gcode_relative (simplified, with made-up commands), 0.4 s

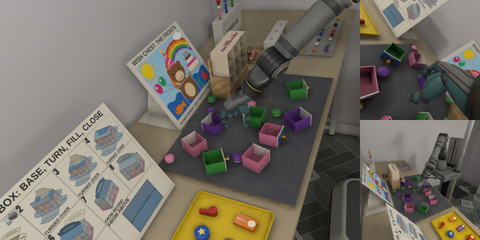R 540 267 79, 0 0 -100, 98 19 0, 28, tips 13 11 105, 13 67 105, 5 36 62. Base. Camera 311 948 677, 41 -68 -61, -91 -38 -19

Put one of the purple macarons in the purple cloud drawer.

G91 G1 X-2.5 Y10.5 Z-1.5 A-0.1 B0.0 C11.1 S28.3
